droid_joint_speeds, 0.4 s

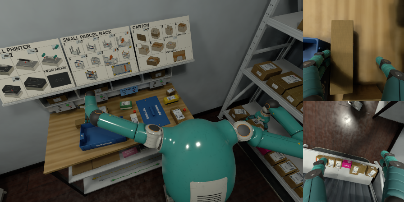R joints -42 64 66 130 -91 93 158, 199 -520 71, 0 0 -100, 87 50 0, 126, tips 0 -75 146, 12 74 147, -12 74 147. L joints 91 95 -88 60 -91 71 -1, 468 725 52, -6 37 -93, 99 14 -1, 110, tips 0 64 145, 12 -63 147, -12 -62 147. Torso joints 388. Base. Camera -365 265 1084, 67 -5 -74, -11 -99 -3

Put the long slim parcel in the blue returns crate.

[0.00, 0.00, 0.00, 0.00, 0.00, 0.00, 0.00, 0.00, 0.000, 0.000, 0.000, 0.000, 0.000, 0.000, 0.000, 0.000, 0.000, -0.05, -0.04, -0.01, -0.04, 0.01, -0.05, 0.00, 0.13, 0.000, 0.000, 0.000, 0.000, 0.000, 0.000, 0.000, 0.000, 0.000, 0.000, 0.000, 0.000, 0.000]
